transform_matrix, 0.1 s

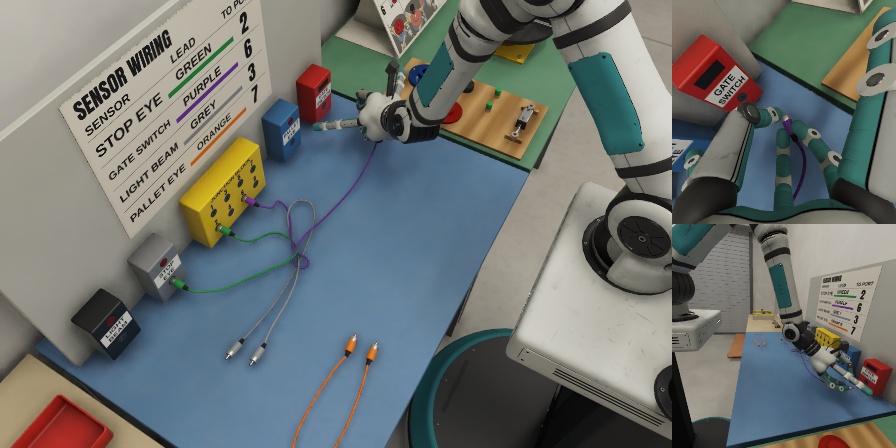R 629 -210 63, 66 -45 -60, -62 13 -77, 17, tips 0 -16 147, 113 -36 129, 11 13 147, -11 13 147, -113 -37 129. Base. Camera 207 618 958, 30 -49 -82, -86 -51 -1
matrix: -0.429 -0.621 0.656 0.629 -0.882 0.130 -0.453 -0.210 0.196 -0.773 -0.604 0.063; gripper: 0.017; thumb: 0.000 -0.016 0.147; index: 0.113 -0.036 0.129; middle: 0.011 0.013 0.147; ring: -0.011 0.013 0.147; little: -0.113 -0.037 0.129
base: 0.000 0.000 0.000

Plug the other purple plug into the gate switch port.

matrix: -0.324 -0.640 0.696 0.638 -0.921 0.046 -0.386 -0.207 0.215 -0.767 -0.605 0.064; gripper: 0.020; index: 0.113 -0.037 0.129; middle: -0.017 0.009 0.133; ring: 0.018 0.008 0.133; little: -0.112 -0.036 0.129
